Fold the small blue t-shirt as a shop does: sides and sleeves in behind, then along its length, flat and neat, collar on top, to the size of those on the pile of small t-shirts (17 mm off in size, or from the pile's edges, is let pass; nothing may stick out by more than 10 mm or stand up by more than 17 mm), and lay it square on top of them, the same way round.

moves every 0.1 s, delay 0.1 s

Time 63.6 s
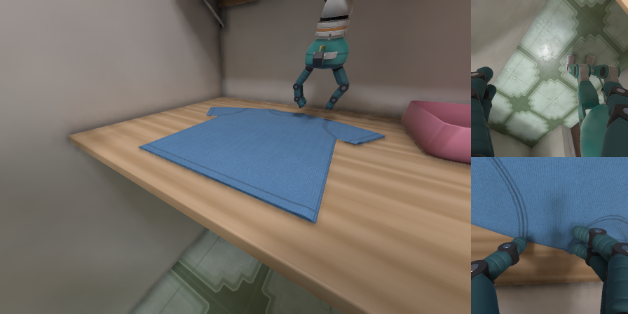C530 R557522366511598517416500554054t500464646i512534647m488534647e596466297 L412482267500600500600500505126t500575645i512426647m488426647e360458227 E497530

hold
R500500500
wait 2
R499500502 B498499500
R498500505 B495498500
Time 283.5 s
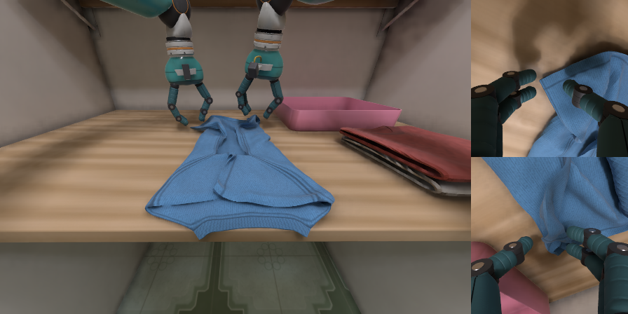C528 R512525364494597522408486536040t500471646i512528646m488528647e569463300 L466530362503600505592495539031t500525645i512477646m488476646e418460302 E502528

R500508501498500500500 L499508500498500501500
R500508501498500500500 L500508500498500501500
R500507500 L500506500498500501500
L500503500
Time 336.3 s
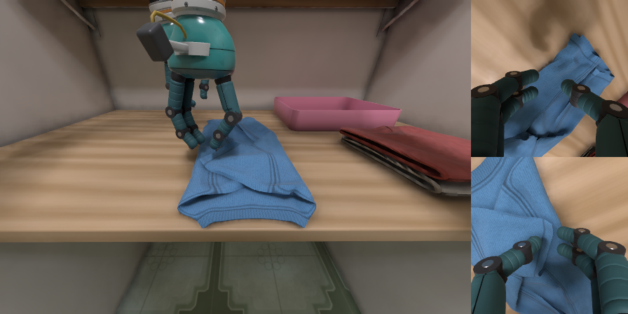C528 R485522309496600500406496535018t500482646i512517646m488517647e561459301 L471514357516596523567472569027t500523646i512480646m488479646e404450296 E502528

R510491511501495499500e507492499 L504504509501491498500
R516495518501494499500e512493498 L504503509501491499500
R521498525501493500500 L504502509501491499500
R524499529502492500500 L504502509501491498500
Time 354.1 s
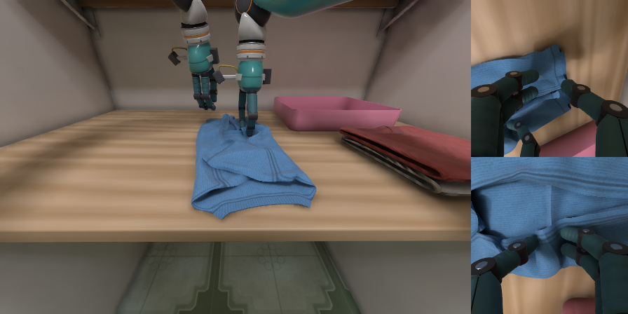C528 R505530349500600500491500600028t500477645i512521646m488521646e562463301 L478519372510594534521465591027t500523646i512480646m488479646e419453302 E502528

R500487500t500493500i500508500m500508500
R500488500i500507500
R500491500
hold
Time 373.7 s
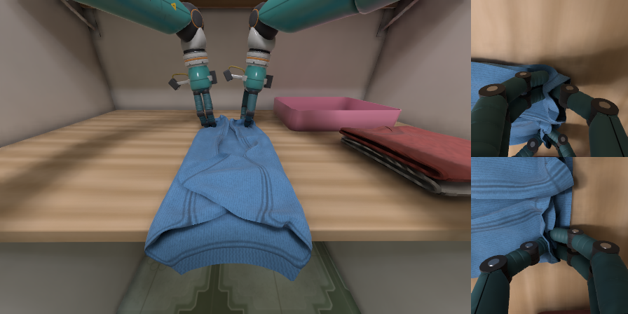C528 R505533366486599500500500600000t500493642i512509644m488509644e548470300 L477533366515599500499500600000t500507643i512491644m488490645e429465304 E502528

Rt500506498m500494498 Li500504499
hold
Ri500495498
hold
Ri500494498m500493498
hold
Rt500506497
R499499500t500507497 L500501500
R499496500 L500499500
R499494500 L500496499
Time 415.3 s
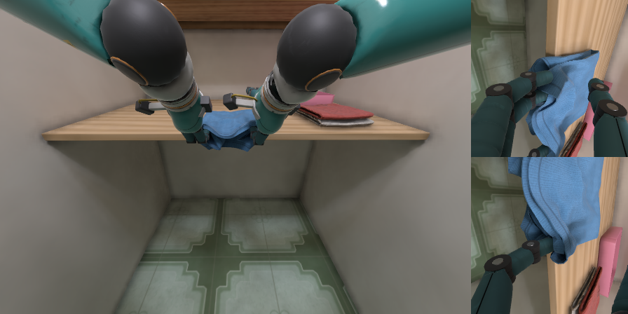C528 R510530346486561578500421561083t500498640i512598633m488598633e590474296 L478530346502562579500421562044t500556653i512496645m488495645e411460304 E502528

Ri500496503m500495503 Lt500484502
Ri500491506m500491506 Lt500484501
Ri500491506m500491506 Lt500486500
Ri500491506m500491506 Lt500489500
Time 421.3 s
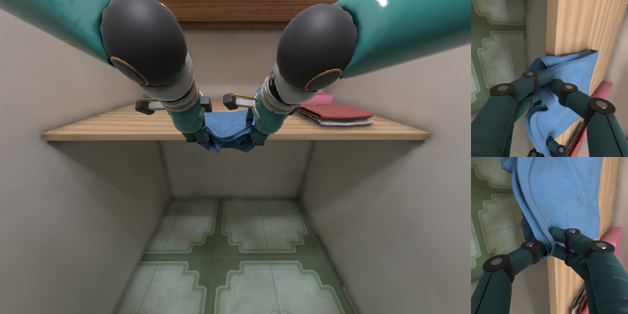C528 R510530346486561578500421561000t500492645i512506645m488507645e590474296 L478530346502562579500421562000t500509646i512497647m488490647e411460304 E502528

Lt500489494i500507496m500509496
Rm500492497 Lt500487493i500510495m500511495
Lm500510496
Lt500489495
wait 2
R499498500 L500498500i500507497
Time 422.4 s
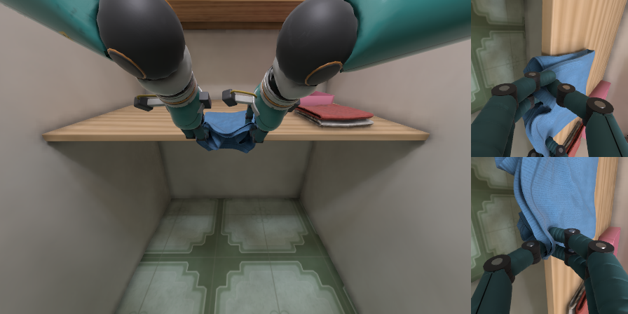C528 R510529346486561578500421561000t500492645i512506646m488507645e590473296 L478528346502562578500421562000t500505644i512499646m488493646e411458303 E502528

R500492503 L499492503e497494499
R500493503 L498494503e497495499
R500494503 L498495503e498496499
R500496505 L498496505e498496499
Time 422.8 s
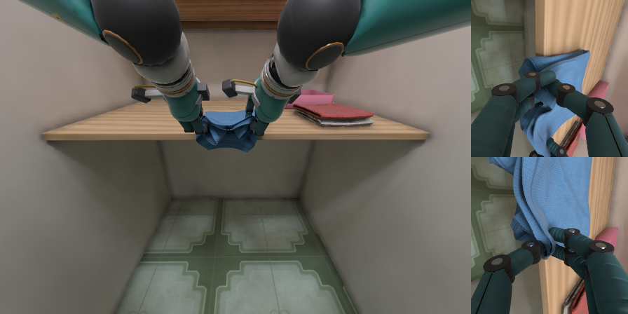C528 R510525348485561578500421561000t500492645i512506646m488506645e590470296 L477524347502562578500422562000t500505644i512499646m488493646e409455303 E502528

R500497508 L498496508
R500498510 L498498510
R500497511 L498499510
R500498509 L499500508
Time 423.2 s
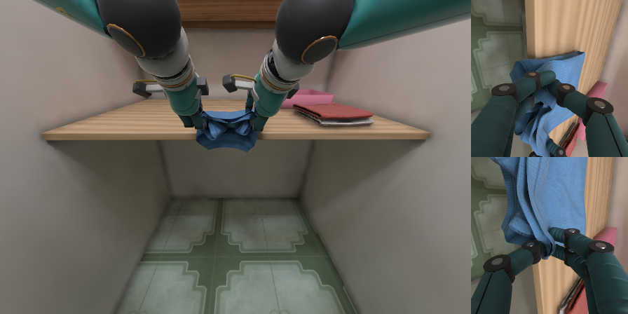C528 R510523351486561578500421561000t500492645i512506646m488506645e590469297 L476523351502562579500421562000t500505644i512499646m488493646e409454302 E502528

R500499507 L500500506
R500502506 L500502505
R500504505 L499504504
R500506503e498500500 L499506503
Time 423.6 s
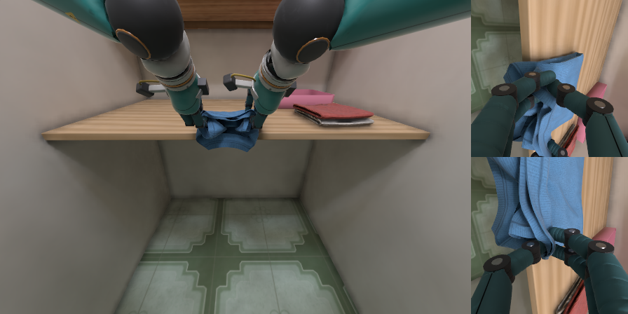C528 R510524355486561578500421561000t500492645i512506646m488506645e590469297 L476524353502562579500421562000t500505644i512499646m488493646e409454302 E502528

R500507502 L499507503
R500507502 L499507502
R501508501 L500507501
L500503501
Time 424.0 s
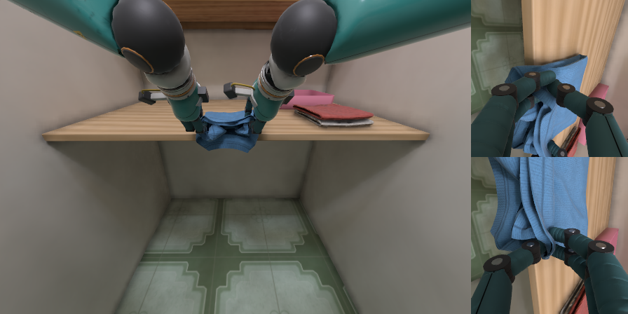C528 R510527355486561578500421561000t500492645i512506646m488506645e589471297 L476527354502562578500422562000t500505644i512499646m488493646e409457302 E502528

hold
L500500500
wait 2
R500500501 L500500502
R500500502 L500499503
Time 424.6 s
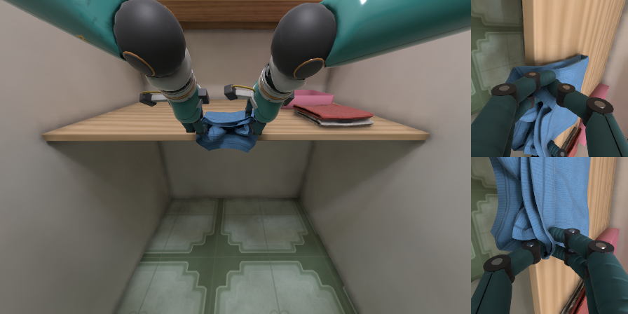C528 R510528355486561578500421561000t500492645i512506646m488506645e589471297 L476528355502562579500421562000t500505644i512499646m488493646e409457303 E502528

R500500503 L500500504
L501500504
R500501501
R500501501
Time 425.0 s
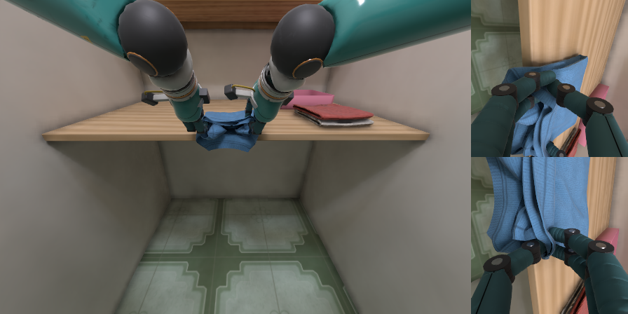C528 R510528356486561578500421561000t500492645i512506646m488506645e589471297 L476528356502562579500421562000t500505644i512499646m488493646e409457303 E502528

hold
R500500500
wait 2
Lt500505500i500496500m500501500
hold
Lt500512504i500496500
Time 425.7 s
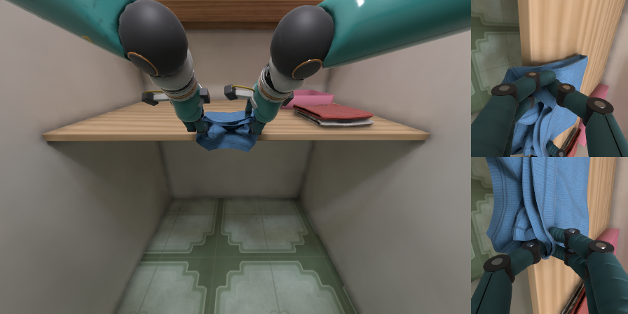C528 R510528356486561578500421561000t500492645i512506646m488506645e589471297 L476528356502562579500421562000t500506644i512499646m488493646e409457303 E502528

Lt500512503i500497500
Lt500512503
Lt500512503
Lt500512502
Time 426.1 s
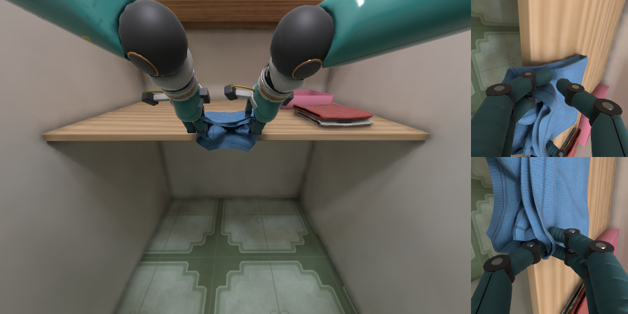C528 R510528356486561578500421561000t500492645i512506646m488506645e589471297 L476528356502562579500421562009t500520648i512495645m488494646e409457303 E502528

Lt500512502
Lt500512501
Lt500512501
Lt500513500
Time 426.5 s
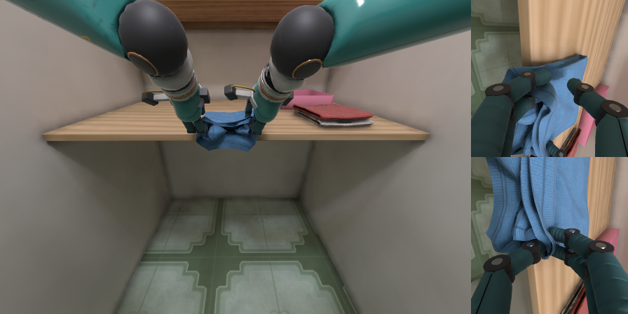C528 R510528356486561578500421561000t500492645i512506646m488506645e589471297 L476528356502562579500421562022t500533650i512494645m488494646e409457303 E502528

Lt500513500
Rt500501500i500504500m500505500 Lt500513499
Rm500504500 Lt500513499
Ri500509503m500509503 Lt500513498
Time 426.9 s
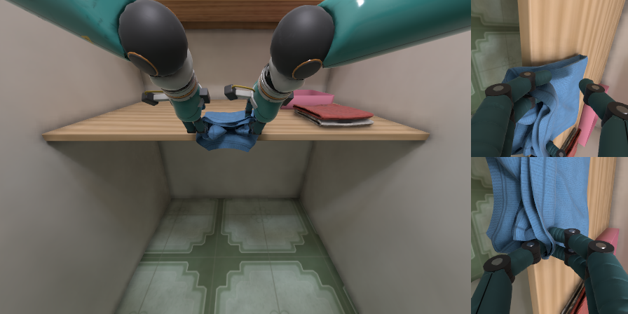C528 R510528356486561578500421561000t500492645i512507646m488507645e589471297 L476528356502562579500421562037t500548650i512494645m488494646e409457303 E502528

Ri500509503m500509503 Lt500513497
Ri500510503m500510503 Lt500512497
Ri500510503m500510503 Lt500512496
Rt500499500i500510502m500510502 Lt500512496
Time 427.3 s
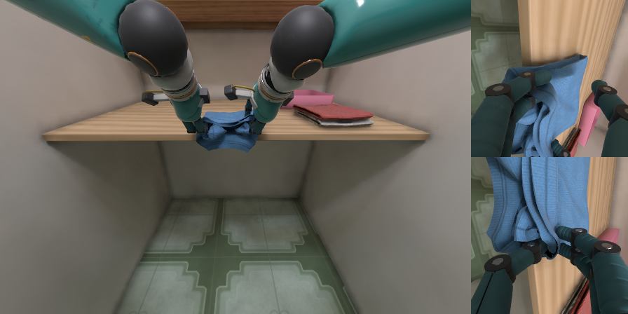C528 R510528356486561578500421561007t500493645i512517648m488517648e589471297 L476528356502562579500421562052t500563647i512494645m488494646e409457303 E502528

Ri500510502m500510502 Lt500512496
Ri500510502m500510502 Lt500509497
Ri500510501m500510501 Lt500507497
Ri500510501m500510501 Lt500506497
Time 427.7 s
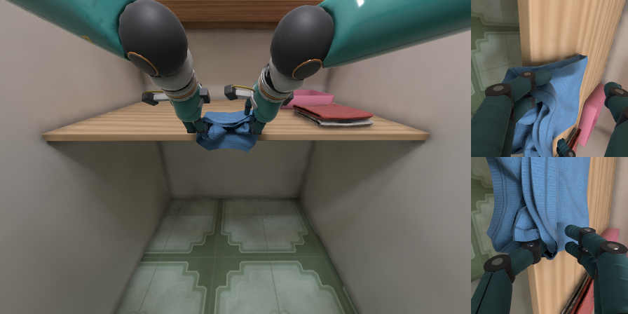C528 R510528356486561578500421561019t500493645i512528651m488528651e589471297 L476528356502562579500421562066t500577643i512494645m488494646e409457303 E502528

Ri500510500m500510500 Lt500505498
Ri500510500m500510500
Ri500510500m500510500 Lt500503499
R500500498i500510500m500510500 L500500497t500503499
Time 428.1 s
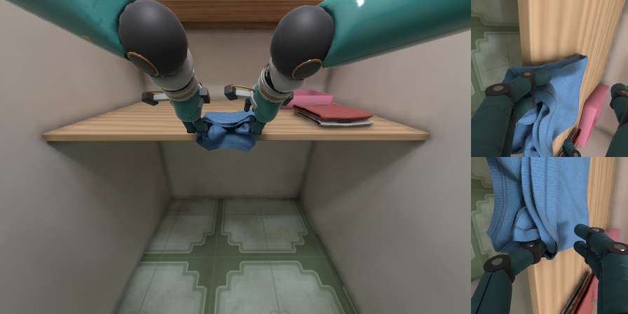C528 R510528356486561578500421561032t500493645i512541652m488541652e589471297 L476528356502562579500421562072t500583640i512494645m488494646e409457303 E502528

R500499495i500510499m500510499 L500500494t500503499
R500499492i500510499m500510499 L500500492t500503498
R500500490i500510499m500510499 L500500491t500504498
R500501488i500510498m500510498 L500501489t500504498
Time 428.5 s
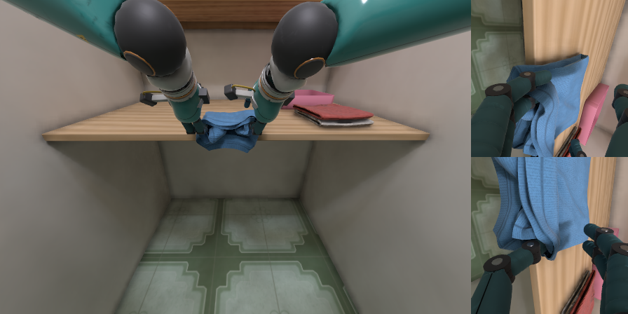C528 R510527354485561578500421561042t500493645i512551651m488551651e589471296 L476528354502562579500421562075t500586639i512494645m488494646e409457303 E502528

R500500487i500510498m500510498 L500501488t500502499e500499500
R499500487i500510498m500510498 L501501487t500503498e501498501
R499501486i500510497m500510497e500499500 L502501487t500504498e502500502
R500502486i500510497m500510497 L502502487500500500500t500503498
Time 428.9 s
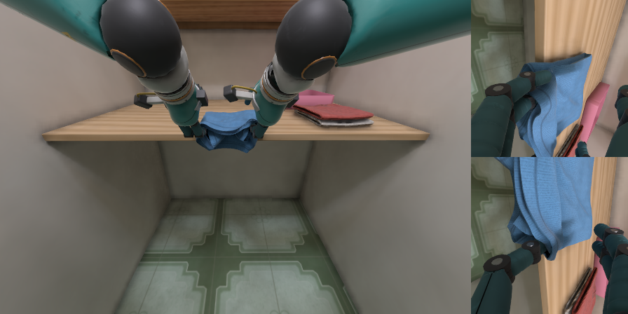C528 R510528349485561578500421561054t500492645i512563650m488563649e590472296 L476528349502562579500421562079t500590637i512494645m488494646e409457303 E502528

R500501486i500510497m500510497 L502502488t500503498
R501504486i500510496m500510496 L501504489t500505496
R500503488i500510496m500510496 L501503490t500503498
R499503489i500510495m500510495 L501503491t500503498
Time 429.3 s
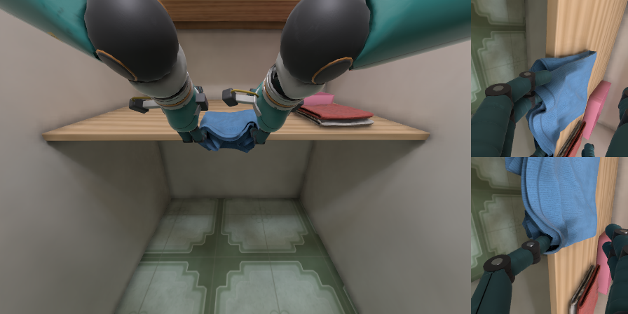C528 R510528343485561578500421561065t500493645i512575646m488575646e591473296 L477529343502562579500421562084t500595634i512494645m488494646e410459303 E502528

R498502491i500510495m500510495 L501502492t500502498
R499501495i500509495m500509495 Lt500503498
Ri500509494m500509494
Rt500501499i500509494m500509494 L500501500
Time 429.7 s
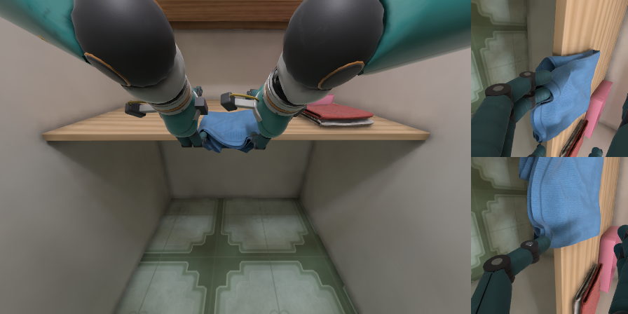C528 R510529339486561578500421561077t500493645i512586641m488586640e590475296 L477529340502562579500421562087t500598632i512494645m488494646e410460303 E502528

hold
Rt500502499 L500500500
Rt500502499i500503499m500503499
Rt500502499i500502499m500502499 Lt500499501
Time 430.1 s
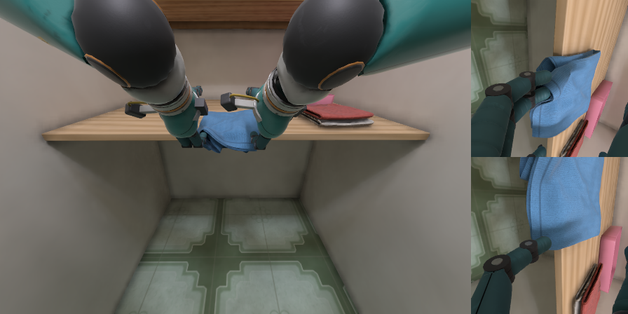C528 R510529339486561578500421561084t500494644i512595635m488595635e590475296 L477530340502562579500421562088t500599631i512494645m488494646e410460303 E502528

R500500501t500502498i500503498m500502498
Rm500503497
Rm500503497
Rt500501499m500504497
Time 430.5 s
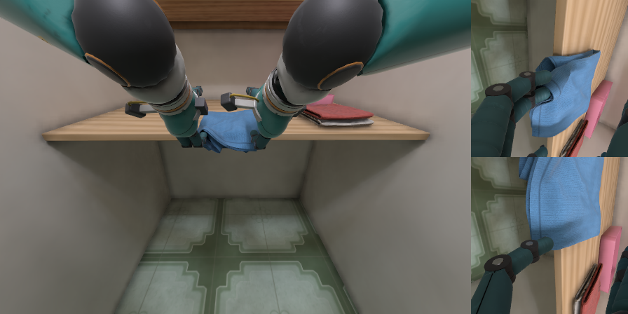C528 R510529339486561578500421561083t500496642i512598633m488595635e590475296 L477530340502562579500421562088t500599631i512494645m488494646e410460303 E502528

hold
hold
Rm500503497
Rt500474505i500467514m500468513 L500500497t500471514i500478501m500479501
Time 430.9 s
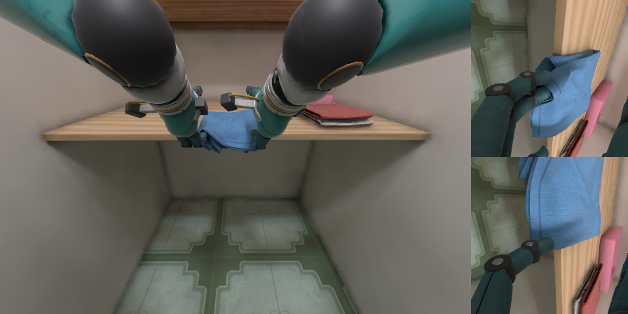C528 R510529339486561578500421561084t500497641i512598633m488598633e590475296 L477530340502562579500421562087t500598632i512494645m488494646e410460303 E502528

R500499499i500464514m500464514 L500501493t500465514
R501498498m500468510 L499501490e502499501
R500497498t500479501i500482503m500485502e500495501 L499501490t500481502
R500496499t500478500i500487501m500488500 L500500492t500482500
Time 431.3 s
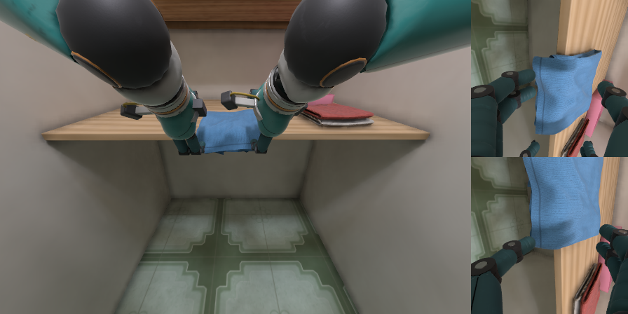C528 R510528339486561578500421561076t500470646i512563647m488563647e590474296 L477530337502562579500421562073t500564646i512473647m488474647e411460303 E502528

R499495500499500500500i500488500m500489500 L501499495499500500500t500480500
R500495501497500500500t500493499i500489500m500489500 L500496498498501499500t500481500
R500492502496500500500t500502500i500489500m500489500 L500490500497501499500t500485500
R500491503496500500500t500506500i500489500m500489500 L500485501496501499500t500488500
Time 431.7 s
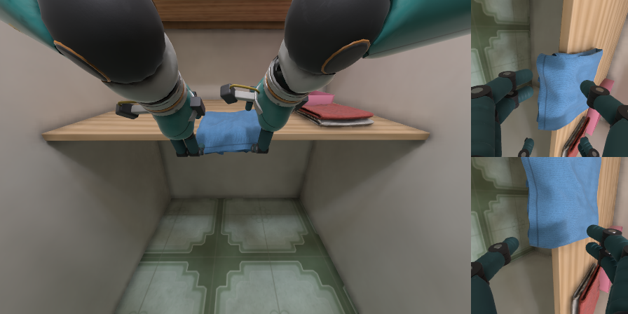C528 R510526339485563576500423564078t500455646i512549647m488550647e591471296 L477528335503564577500423564052t500542646i512472647m488473647e409458303 E502528

R500490503496500500500i500489500m500489500 L500483501495501499500t500488500
R501490504496500500500t500504500i500488500m500488500 L501484502495502499500t500499500i500501500m500501499
R501490505496500500500t500504500i500488500m500488500 L500488503496502499500t500496499i500505499m500504499
R500491505496501500500t500510500i500489500m500488500 L500490506496501498500t500498500i500501500m500499500
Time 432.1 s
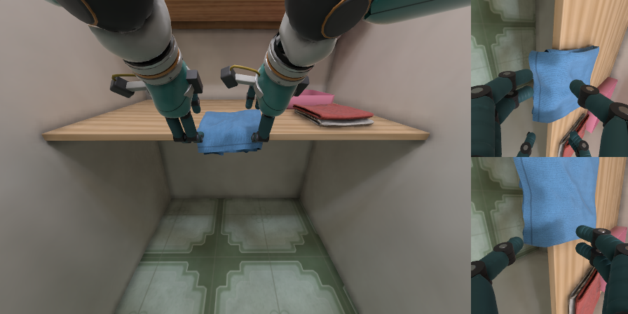C528 R510522340485567573500427568061t500460646i512537647m488538647e591468296 L477522336506568573501427568044t500534646i512473647m488473647e406453301 E502528

R499492506496501500500t500511500i500495500m500495500 L500491509495501498500t500493499i500503499m500502499
R498491507496500499500t500505500i500496500m500495500 L501490512496502498500t500498500i500497500m500498500
R498491508495500499500t500502499m500498499 L500491514496502498500t500498500m500498500e495489495
R498492508495500500500t500504499i500494499m500494499e496488502 L500493515496502498500i500497501e496490495
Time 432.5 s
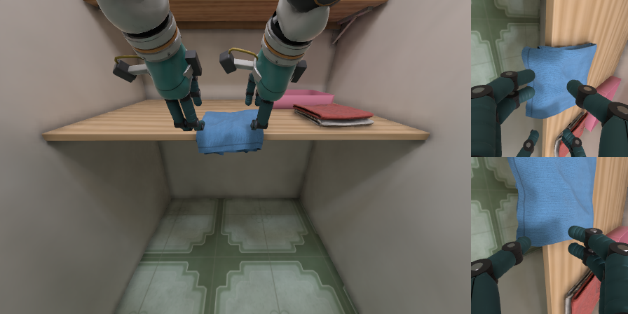C528 R510519343487572568500431572044t500469646i512530647m488530647e591464296 L478518340509573568500432573039t500530645i512474646m488474646e403449299 E502528

R498493509496500500500t500501500i500499500m500499500 L500494516496502498500
R499495511495501499500t500505499i500497499m500497500 L501496517495501499500
R499496512494500500500t500501500i500501500m500501500 L501498517494500499500
R500497513493500501500t500501500 L501498517493500499500
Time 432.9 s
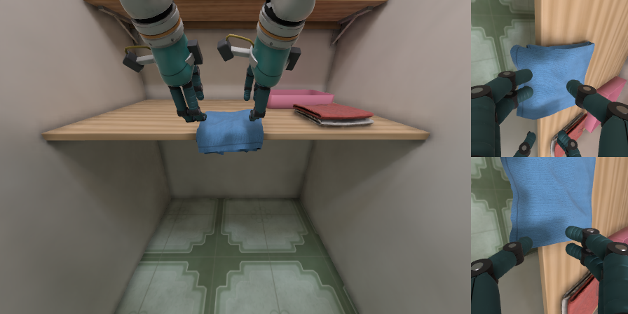C528 R509516347487577563500437578038t500472645i512526646m488527646e589460297 L478516347512577562500437578040t500529645i512472647m488472646e402446298 E502528

R500497514492500501500t500499500m500501500 L501497517492501500500
R499497516492500500500 L501497518492501500500
R500498519492500500500t500499500 L501498519492500499500e508495503
R500499521492499500500 L501498520492500499500
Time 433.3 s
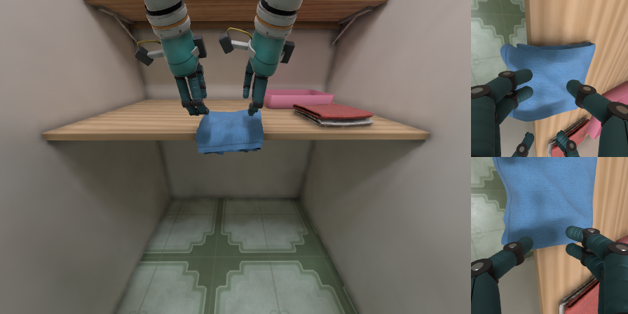C528 R509515355487585552501448585039t500471645i512527646m488528646e586458298 L478515356513585551500448586040t500529645i512472647m488472646e405444299 E502528

R500498521493499500500 L501497520492500500500
R500498520493500501500 L502498519492500500500
R500499520492500501500 L501500518493500499500
R500500520492500500500 L500501517493500499500
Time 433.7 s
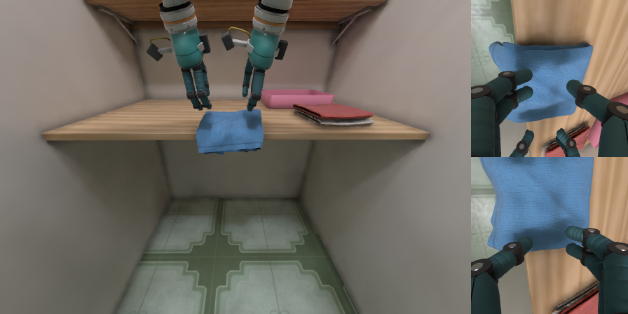C528 R509514364485590541501459591039t500471645i512527646m488528646e581458300 L479514364514590541500459591040t500529645i512472647m488472646e410445301 E502528

R499499519493500500500e481498505 L500500517492500500500
R500499517493500500500 L501500516493500500500
R500501515494500500500 L502500514494500500500
R499503513494500500500 L501502513494500500500
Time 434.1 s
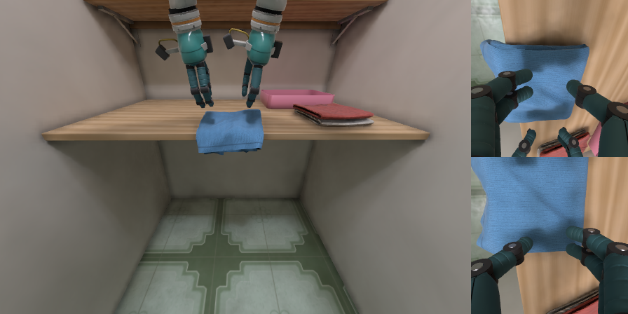C528 R509514371485594531500469595039t500471645i512527646m488528646e572459302 L480514370514594531500469595040t500529645i512472647m488472646e416447304 E502528

R500504513495500500500 L501504513494500500500
R500505512495500500500 L500506513495500500500
R500507511495500500500 L500506512495500500500
R499507511495500500500 L500507511495500500500
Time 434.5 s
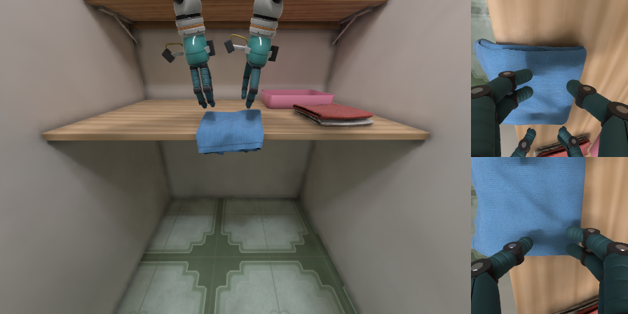C528 R509516375485596524500476597039t500471645i512527646m488528646e566460304 L480516375514596523500476597040t500529645i512472647m488472646e422450306 E502528

R499508511495500500500 L500508510495500500500
R499506508496500499500 L500506507496500500500
R499503503
hold
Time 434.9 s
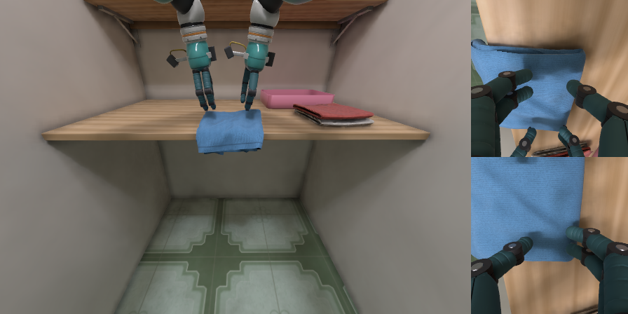C528 R508519379485597517500483599039t500471645i512527646m488528646e554462304 L480519379514598516500483599040t500529645i512472647m488472646e429455308 E502528

hold
hold
hold
R500502500499500500500 L501502500
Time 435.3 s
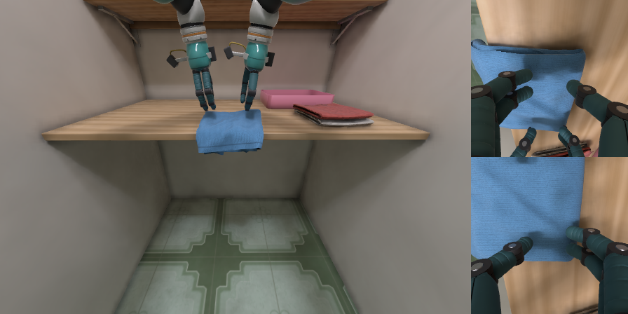C528 R508519379486597517500482598039t500471645i512527646m488528646e553462304 L480519379514598517500483599040t500529645i512472647m488472646e429455308 E502528

R500504499 L501504499499500500500
R500506498498500500500 L502506498498500500500
R501507498 L502507499498500501500
R501507499498500500500 L502508499498500501500
